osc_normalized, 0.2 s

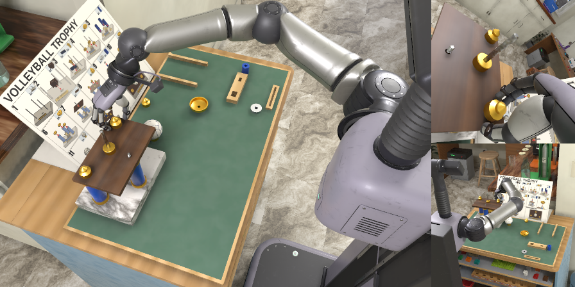R 617 -53 178, 0 -1 -100, 59 81 -1, 35, tips 12 15 104, 20 63 105, 5 63 105, -8 34 55. Base. Camera 207 372 866, 19 -53 -83, -94 -33 -1

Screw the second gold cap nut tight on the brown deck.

[-0.002, 0.002, 0.004, 0.004, -0.004, 0.361, 0.13, 0.000, 0.000, 0.000, 0.000, 0.000, 0.000, 0.000, 0.000, 0.000, 0.000, 0.000, 0.000, 0.000, 0.000, 0.000]
